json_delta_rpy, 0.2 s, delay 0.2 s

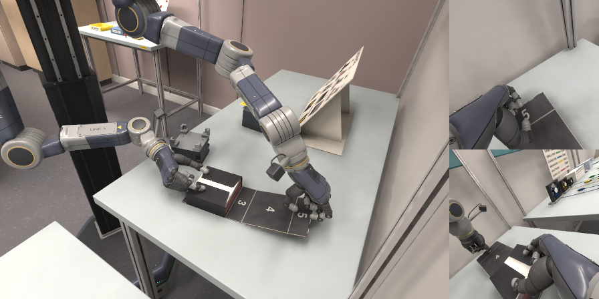R 450 191 52, 59 71 -39, 77 -63 3, 35, tips 16 12 125, 15 81 126, 6 44 74, -10 40 66, -21 39 60. L 674 336 32, -8 -5 -100, -85 -51 10, 16, tips 17 -26 106, 17 -71 109, 6 -44 75, -10 -40 66, -21 -39 60. Base. Camera 904 -73 527, -65 48 -58, 58 82 3

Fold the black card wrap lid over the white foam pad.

{"right": {"grip": 0.35}, "left": {"position": {"x": -5.6, "y": -4.1, "z": 16.0}, "rotation": {"roll": 0.8, "pitch": -1.3, "yaw": 0.0}, "grip": 0.01}}
